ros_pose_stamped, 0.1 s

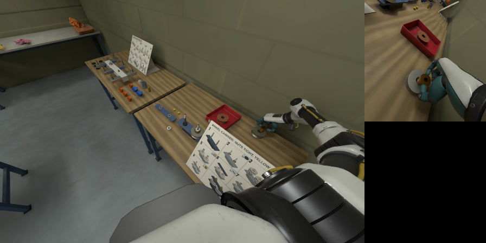R 305 -680 62, 0 0 -100, 93 36 0, 18, tips 17 24 107, 17 69 108, 6 45 63, -10 43 56, -22 42 51. Base. Head -22 50. Camera 62 -36 692, 60 -24 -77, -37 -93 0
pose: {position: {x: 0.3049, y: -0.6796, z: 0.0618}, orientation: {x: 0.564, y: 0.826, z: -0.001, w: 0.000}}
gripper: {position: 0.0180}
thumb: {thumb_x: 0.0172, thumb_y: 0.0237, thumb_z: 0.1068}
index: {index_x: 0.0175, index_y: 0.0686, index_z: 0.1078}
middle: {middle_x: 0.0062, middle_y: 0.0448, middle_z: 0.0628}
ring: {ring_x: -0.0098, ring_y: 0.0431, ring_z: 0.0558}
little: {little_x: -0.0218, little_y: 0.0416, little_z: 0.0506}
base: {forward: 0.0000, left: 0.0000, turn_left: 0.000}
head: {pan: -0.384, tilt: 0.872}

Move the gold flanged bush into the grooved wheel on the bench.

pose: {position: {x: 0.3040, y: -0.6808, z: 0.0583}, orientation: {x: 0.564, y: 0.826, z: -0.002, w: 0.000}}
gripper: {position: 0.0031}
thumb: {thumb_x: 0.0175, thumb_y: 0.0269, thumb_z: 0.1054}
index: {index_x: 0.0183, index_y: 0.0627, index_z: 0.1058}
middle: {middle_x: 0.0062, middle_y: 0.0448, middle_z: 0.0627}
ring: {ring_x: -0.0100, ring_y: 0.0426, ring_z: 0.0555}
little: {little_x: -0.0214, little_y: 0.0416, little_z: 0.0505}
base: {forward: 0.0001, left: 0.0000, turn_left: 0.000}
